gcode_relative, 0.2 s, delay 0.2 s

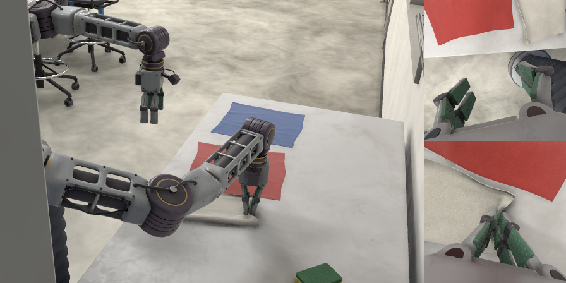R 708 -193 19, -1 1 -100, 82 -57 -1, 8. L 552 149 187, -1 0 -100, -54 -84 0, 95. Camera -47 -1269 889, 44 77 -46, 88 -47 5

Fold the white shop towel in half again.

T1 G91 G1 X-0.5 Y0.2 Z0.1 A0.0 B0.0 C0.0 S7.1
